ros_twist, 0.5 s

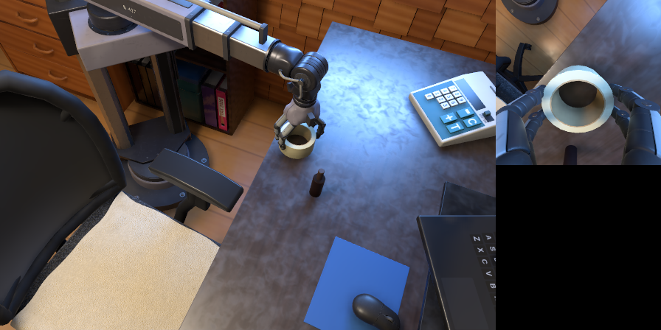R 575 385 782, 0 0 -100, 0 100 0, 88, tips 19 -53 147, 18 51 147, -18 53 147, -18 -53 147. Camera 1171 -15 1684, -51 21 -83, 37 93 1

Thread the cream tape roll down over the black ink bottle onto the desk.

twist: {linear: {x: 0.000, y: 0.000, z: 0.095}, angular: {x: 0.00, y: 0.00, z: 0.00}}
gripper: {position: 0.073}
thumb: {thumb_x: 0.000, thumb_y: 0.000, thumb_z: 0.000}
index: {index_x: 0.000, index_y: 0.000, index_z: 0.000}
middle: {middle_x: 0.000, middle_y: 0.000, middle_z: 0.000}
ring: {ring_x: 0.000, ring_y: 0.000, ring_z: 0.000}
